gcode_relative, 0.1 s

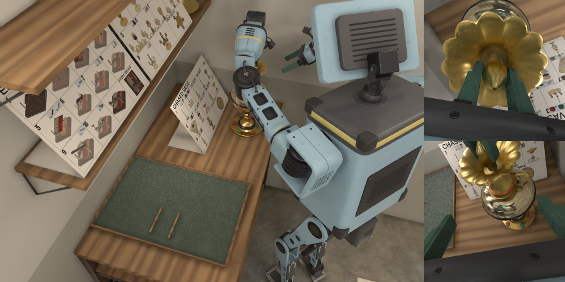R 459 -74 409, 50 61 -61, 67 -72 -17, 110. L 560 30 381, 0 0 -100, -9 100 0, 30. Base. Camera -439 818 1274, 58 -34 -74, -51 -86 -1

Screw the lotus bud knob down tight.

T2 G91 G1 X0.0 Y0.0 Z1.0 A0.0 B0.0 C0.0 S53.9
